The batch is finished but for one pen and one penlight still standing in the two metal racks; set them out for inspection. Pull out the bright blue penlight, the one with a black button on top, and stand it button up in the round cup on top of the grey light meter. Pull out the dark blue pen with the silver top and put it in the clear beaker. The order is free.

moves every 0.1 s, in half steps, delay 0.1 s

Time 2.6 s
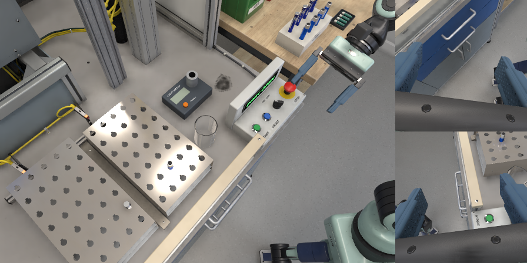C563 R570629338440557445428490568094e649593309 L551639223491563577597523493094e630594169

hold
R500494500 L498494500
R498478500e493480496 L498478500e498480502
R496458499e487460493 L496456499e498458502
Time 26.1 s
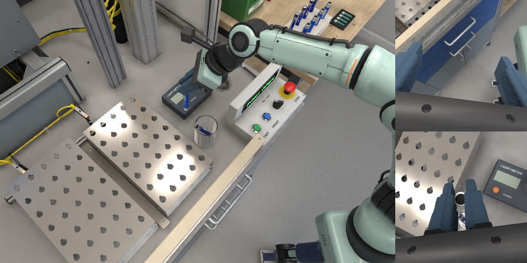C563 R497644356444582508515500599015e588584305 L551624223490563577597523493094e630577169

R533498618502502502500
R526500594
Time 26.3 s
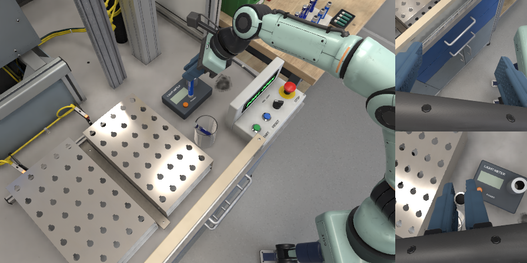C563 R500644367444582509515500599015e585587310 L551624223490563577597523493094e630577169

R518500564
R510500535500502500500
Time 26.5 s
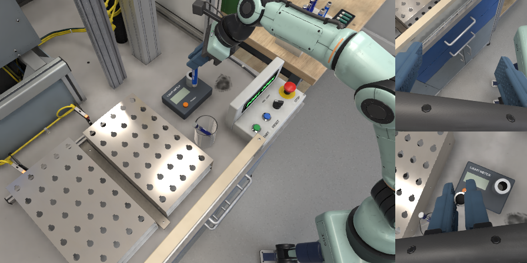C563 R502644374443582509516500599015e584590313 L551624223490563577597523493094e630577169

hold
hold
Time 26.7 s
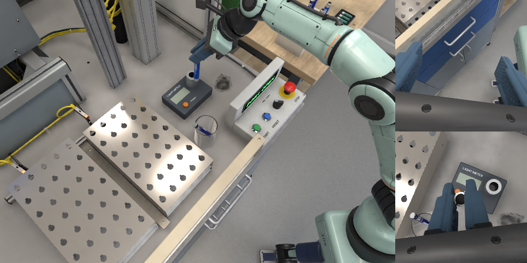C563 R503644380443582509516500599015e583592315 L551624223490563577597523493094e630577169

hold
hold
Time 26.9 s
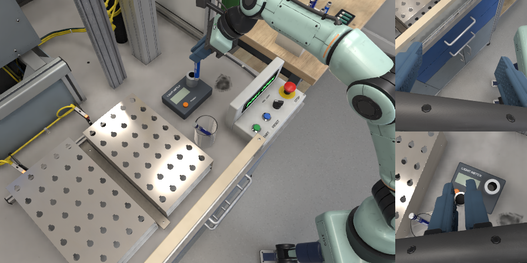C563 R503644380443582509516500599015e583592316 L551624223490563577597523493094e630577169

R495512521
R492526543
R485544573
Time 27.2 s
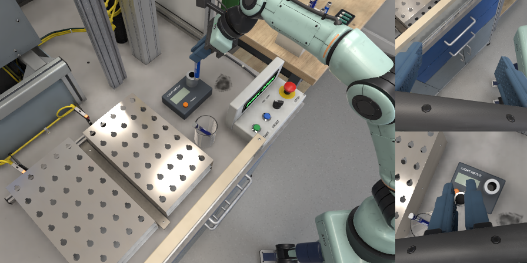C563 R503644381443582510516500599015e582592316 L551624223490563577597523493094e630577169

R482554586
R484556580
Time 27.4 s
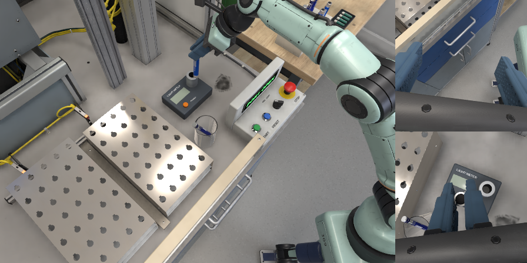C563 R502647386444582510516500599015e579596319 L551624223490563577597523493094e630577169

R488552561
R494544536
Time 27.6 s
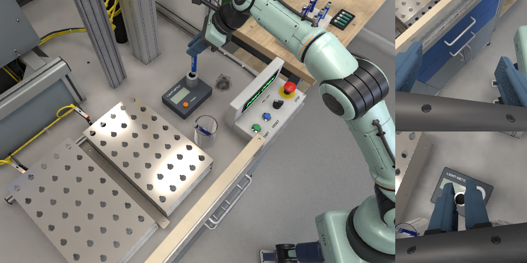C563 R501652393444582509516500599015e576604325 L551624223490563577597523493094e630577169

R498538516
R499536506
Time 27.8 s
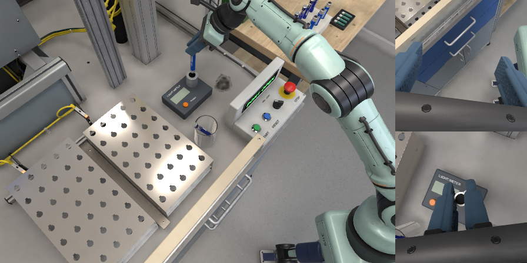C563 R500656397444582509516500599015e575608328 L551624223490563577597523493094e630577169

R500534500
R500524500
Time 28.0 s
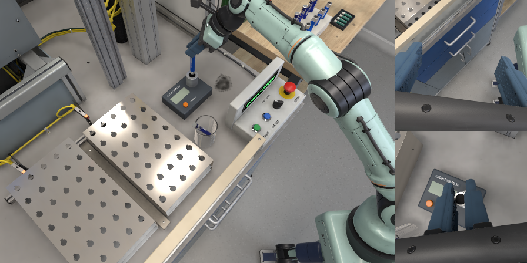C563 R500659397443582509516500599015e574609329 L551624223490563577597523493094e630577169

hold
R500504500
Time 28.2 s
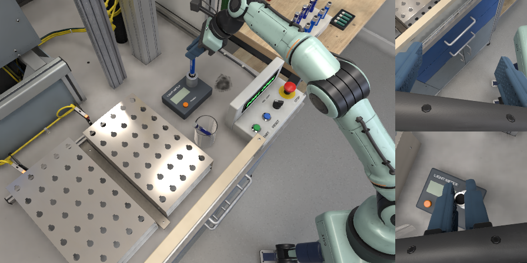C563 R500661397443582509516500599015e574609329 L551624223490563577597523493094e630577169

hold
hold
R500514500
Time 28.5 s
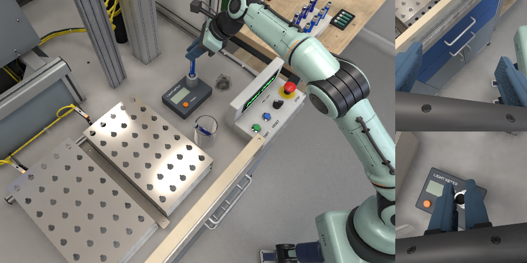C563 R500662397443582509516500599015e574609329 L551624223490563577597523493094e630577169

R500528500
R500540500
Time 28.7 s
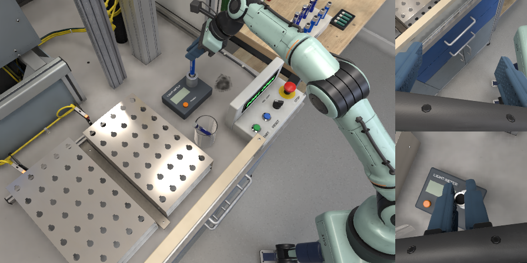C563 R500662397443582510516500599015e574609329 L551624223490563577597523493094e630577169

R500544500
R500542500
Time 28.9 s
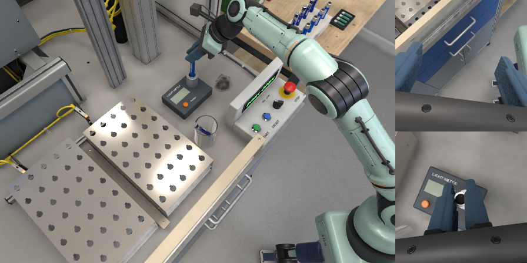C563 R500664397443582509516500599015e573610329 L551624223490563577597523493094e630577169

R502538500
R500526500
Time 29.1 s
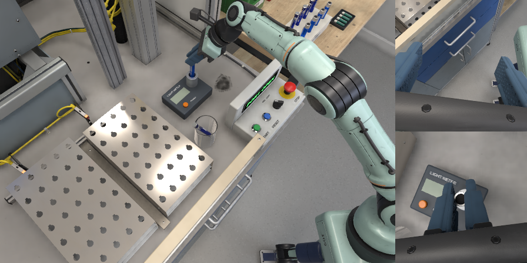C563 R500669397443582509516500599015e573611329 L551624223490563577597523493094e630577169

hold
hold
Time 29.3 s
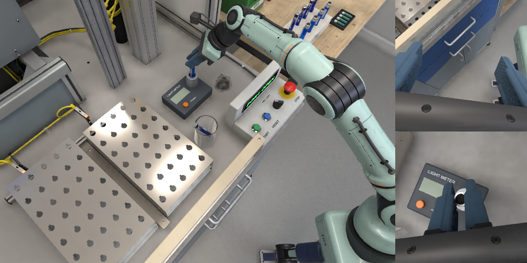C563 R500671397443582510516500599015e573611329 L551624223490563577597523493094e630577169

hold
hold
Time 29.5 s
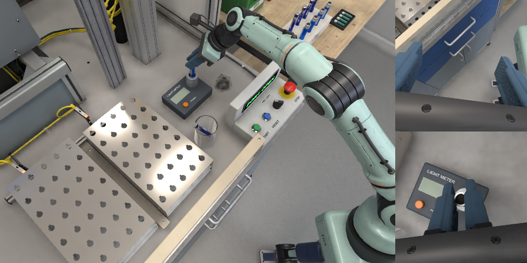C563 R500672397443582509516500599015e573611329 L551624223490563577597523493094e630577169

R500500500500500500521
hold
hold
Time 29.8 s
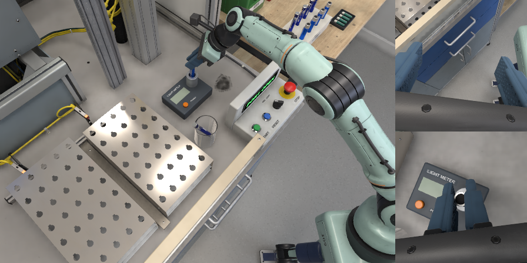C563 R500672397443582510516500599019e573611329 L551624223490563577597523493094e630577169

hold
R504490501500500500508
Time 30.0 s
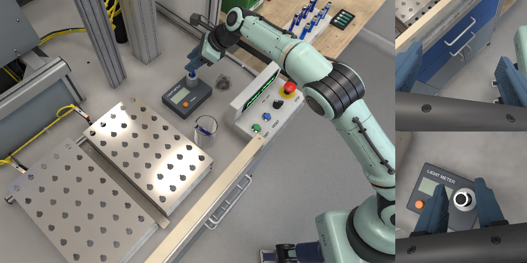C563 R500672397443582509516500599036e573611329 L551624223490563577597523493094e630577169

R508474500
R517450496500500500517
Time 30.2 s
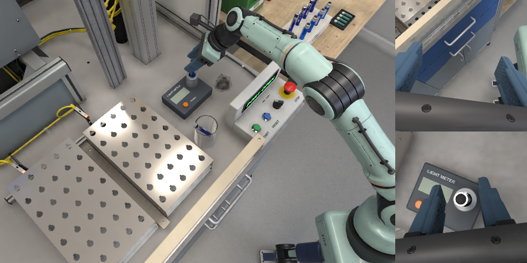C563 R500672397443582509516500599044e573611329 L551624223490563577597523493094e630577169

R527428488
R539414472500500500514
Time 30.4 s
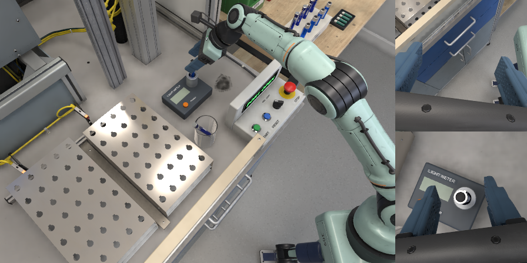C563 R501669397443582509516500599061e574610329 L551624223491563577597523493094e630577169

R551414454
R559422440500500500514
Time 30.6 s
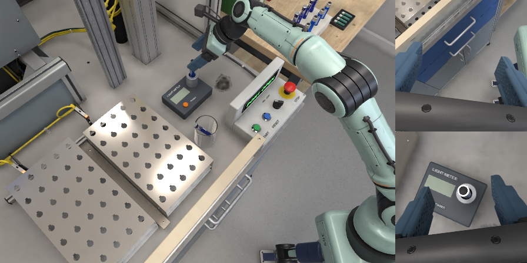C563 R504662396443582510517500599075e576605327 L551624223491563577597523493094e630577169

R562432436
R555446441498498500505e568430456
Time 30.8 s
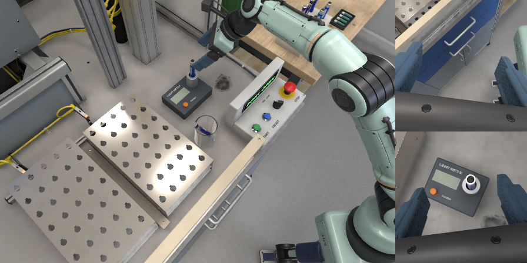C563 R508655391443582510517500599089e581597323 L551624223491563577597523493094e630577169

R544460453
R528476467
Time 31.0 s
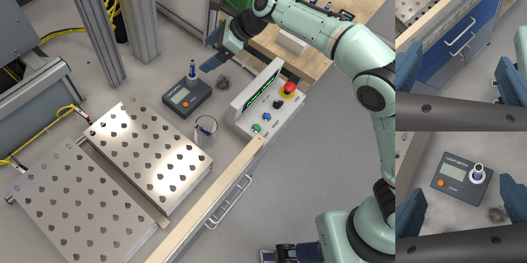C563 R512651387443581510517499599094e587590319 L551624223491563577597523493094e630577169

R514488483
R506496493500500498500
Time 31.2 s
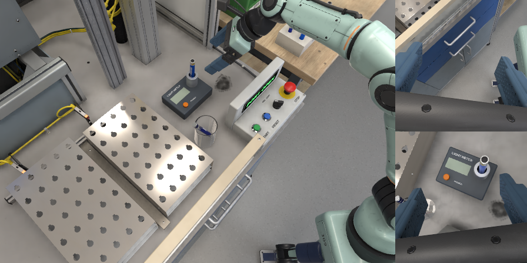C563 R516648383443582509516500599094e591587317 L551624223491563577597523493094e630577169

hold
hold
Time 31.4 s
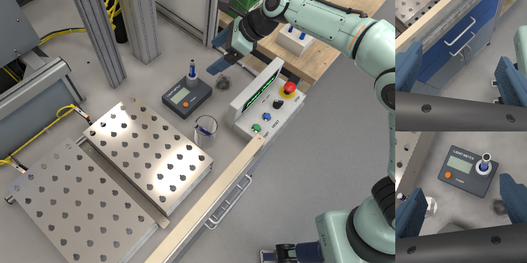C563 R517647382443582509516500599094e592586316 L551624223491563577597523493094e630577169

hold
hold
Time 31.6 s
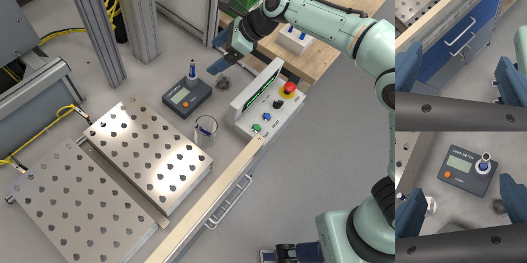C563 R517647382443582509516500599094e592586316 L551624223491563577597523493094e630577169

hold
hold
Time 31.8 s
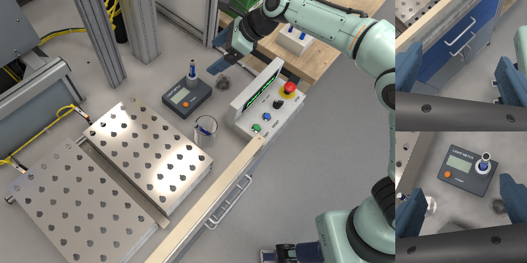C563 R517647382444582509516500599094e592586316 L551624223490563577597523493094e630577169

hold
hold
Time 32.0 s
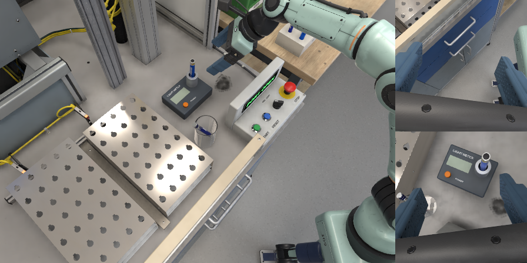C563 R517647382444582509516500599094e592586316 L551624223490563577597523493094e630577169

hold
hold
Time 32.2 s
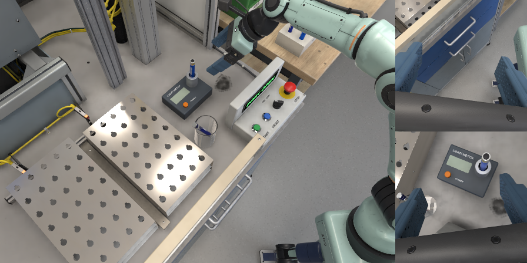C563 R517647382444582509516500599094e592586316 L551624223490563577597523493094e630577169

done
